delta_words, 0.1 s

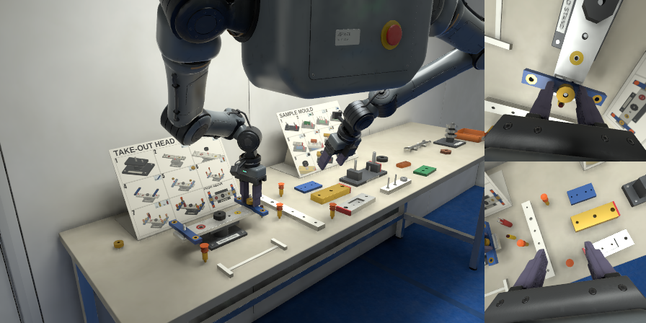R 281 423 1179, -24 85 47, 89 0 45, 66. L 14 531 1135, -1 100 -1, -73 0 68, 40. Base. Camera 618, -1 33 94, 100 3 0

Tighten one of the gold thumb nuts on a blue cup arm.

R right 0 L left 1 up 1 tipaway 0 B500500500
